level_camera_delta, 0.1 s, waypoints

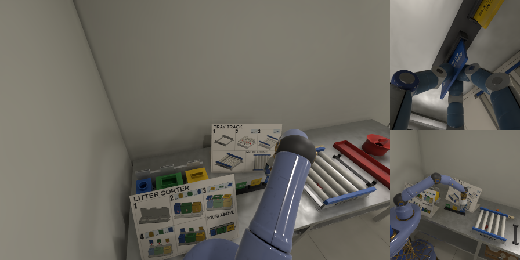R 423 755 555, 0 100 0, -19 0 98, 0, tips 0 -10 146, 5 4 146, -6 4 146. Base. Camera 828, 0 61 79, 100 0 0

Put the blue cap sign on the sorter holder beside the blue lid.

R499480500501500500525t500523485i473484475m527483476 B500500500
